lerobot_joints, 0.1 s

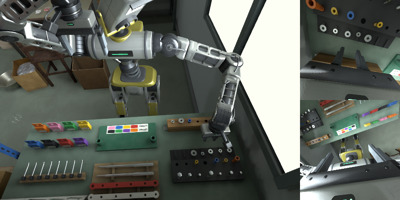R joints 138 20 -77 87 -41 115 -95, 275 -51 545, 0 0 -100, 0 -100 0, 110. L joints 23 75 -30 103 76 -88 27, 374 423 102, -1 -1 -100, 12 -99 1, 35. Torso joints 448. Base. Camera 715 207 881, -58 -9 -81, -7 100 -6
{"right_j1.pos": 137.8, "right_j2.pos": 19.6, "right_j3.pos": -76.9, "right_j4.pos": 87.5, "right_j5.pos": -41.3, "right_j6.pos": 115.1, "right_j7.pos": -95.0, "right_grip.pos": 100, "left_j1.pos": 22.7, "left_j2.pos": 75.0, "left_j3.pos": -29.6, "left_j4.pos": 103.5, "left_j5.pos": 75.5, "left_j6.pos": -87.6, "left_j7.pos": 27.2, "left_grip.pos": 32, "t1.pos": 448.3, "forward.pos": 0.0, "left.pos": 0.0, "turn_left.pos": 0.0}

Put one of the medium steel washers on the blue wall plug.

{"right_j1.pos": 137.8, "right_j2.pos": 19.6, "right_j3.pos": -76.9, "right_j4.pos": 87.4, "right_j5.pos": -41.3, "right_j6.pos": 115.1, "right_j7.pos": -95.0, "right_grip.pos": 100, "left_j1.pos": 24.8, "left_j2.pos": 70.3, "left_j3.pos": -31.1, "left_j4.pos": 96.1, "left_j5.pos": 71.8, "left_j6.pos": -87.3, "left_j7.pos": 22.6, "left_grip.pos": 32, "t1.pos": 448.3, "forward.pos": -0.1, "left.pos": 0.0, "turn_left.pos": 0.0}
